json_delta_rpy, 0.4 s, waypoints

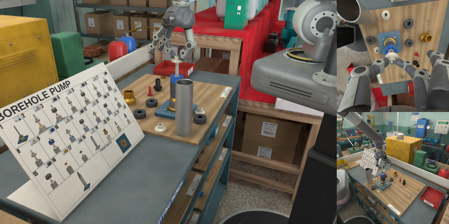R 482 145 263, 7 2 -100, 97 22 7, 15, tips 0 -22 175, 30 97 175, 0 16 178, -30 97 175. Base. Camera -238 860 546, 65 -60 -47, -68 -73 0

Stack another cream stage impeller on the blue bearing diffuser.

{"arm": {"position": {"x": 0.4, "y": -0.6, "z": -46.0}, "rotation": {"roll": 0.1, "pitch": -0.1, "yaw": 0.0}, "grip": 0.00, "thumb": {"thumb_x": 0.0, "thumb_y": 5.8, "thumb_z": -1.7}, "index": {"index_x": 0.0, "index_y": 0.1, "index_z": -0.1}, "middle": {"middle_x": 0.0, "middle_y": -7.3, "middle_z": -2.3}, "ring": {"ring_x": 0.0, "ring_y": 0.1, "ring_z": -0.1}}, "base": {"forward": 0.1, "left": 0.0, "turn_left": 0.0}}
